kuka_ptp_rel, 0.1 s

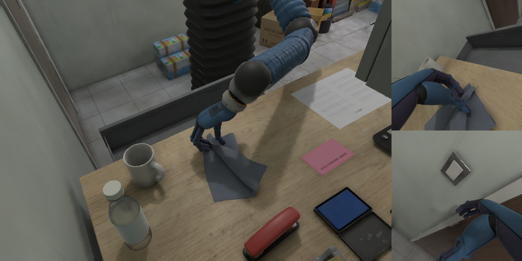R joints 101 16 -87 81 -115 82 -114, 844 87 516, 0 0 -100, 100 0 0, 116, tips 15 -27 139, 23 111 142, 6 111 142, -11 111 137. L joints 9 55 23 74 72 -80 -47, 582 876 178, 0 0 -100, -93 36 0, 33, tips 15 -18 145, 23 -65 142, 6 -65 142, -11 -66 137. Torso joints 456. Camera 849 1355 777, -29 -65 -71, -87 48 -9

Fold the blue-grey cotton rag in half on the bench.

L: PTP_REL {A1 0.11, A2 0.51, A3 0.26, A4 0.47, A5 0.25, A6 -0.64, A7 0.56}
L: GRIP(27.7)
L: SET_thumb({thumb_x -0.1, thumb_y -6.6, thumb_z 1.3})
L: SET_index({index_x 0.0, index_y 2.8, index_z 0.0})
L: SET_middle({middle_x 0.1, middle_y 1.3, middle_z 0.4})
